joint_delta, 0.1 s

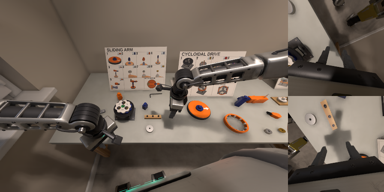R joints 93 58 -117 122 -102 69 1, 350 -228 102, 1 0 -100, 91 -42 0, 63. L joints 82 35 -109 130 -110 76 -46, 280 100 92, 0 0 -100, -59 81 0, 40. Torso joints 463. Base. Head -14 49. Camera 116 -19 533, 64 -16 -75, -25 -97 0

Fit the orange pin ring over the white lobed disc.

R495633484529474501491497 B500500500
